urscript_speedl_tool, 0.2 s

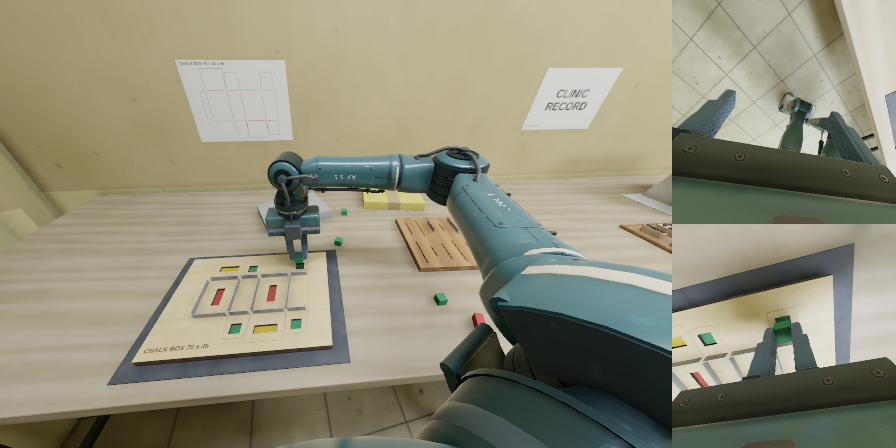R -91 366 406, 0 100 0, 100 -1 9, 19. L -492 297 -23, 0 100 0, 62 0 78, 110. Base. Head -34 35. Camera 424, 0 57 82, 100 0 0

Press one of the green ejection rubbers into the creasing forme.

speedl(in_tool([-0.001, 0.005, 0.001, 0.00, 0.00, 0.00]), a=5) # right
rq_move(255) # right
speedl(in_tool([0.000, 0.000, 0.000, 0.00, 0.00, 0.00]), a=5) # left
rq_move(0) # left
set_base([0.000, 0.000, 0.00])
set_head([0.00, 0.00])
